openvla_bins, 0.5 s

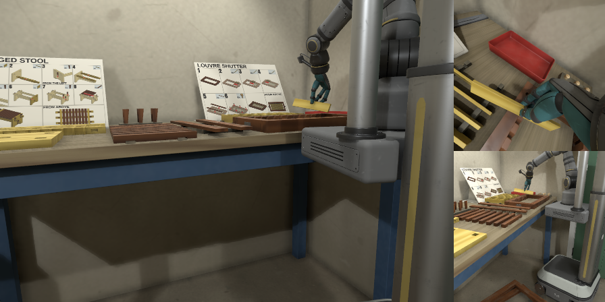R 335 -189 1145, -38 88 28, 88 25 40, 1, tips 12 32 105, 20 43 106, 4 47 105. Base. Camera 893, -2 -99 -17

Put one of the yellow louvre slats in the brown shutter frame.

144 141 66 111 122 166 0 129 128 128 128 128 128 128 128 128 128 128 128
